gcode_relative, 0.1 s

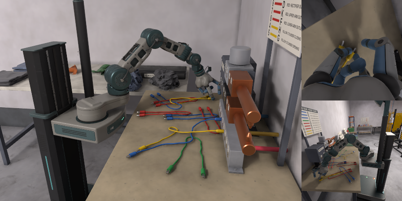R 555 527 23, 42 20 -89, 42 -91 -1, 9, tips 0 -10 161, 49 0 157, 0 17 162, 23 0 98. Base. Camera 757 -963 601, -34 86 -38, 93 36 -2

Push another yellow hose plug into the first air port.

G91 G1 X-3.6 Y-5.8 Z1.9 A-0.2 B0.5 C-0.5 S0.0
M100 (thumb) 0.0 -3.3 0.4
